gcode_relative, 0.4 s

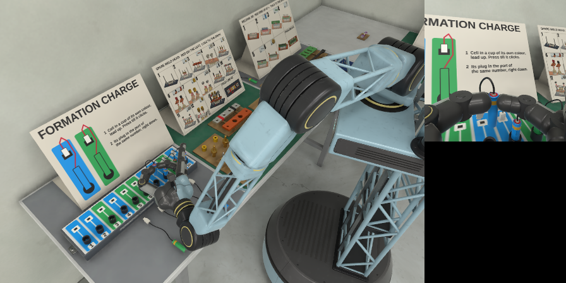R 666 399 136, 82 -58 0, -58 -82 0, 5, tips 0 -17 158, 30 106 172, 0 12 160, -30 101 174. Base. Camera 245 956 915, 27 -66 -70, -92 -38 1

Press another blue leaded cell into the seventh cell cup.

G91 G1 X3.5 Y-0.4 Z-12.9 A0.0 B0.0 C0.0 S0.0
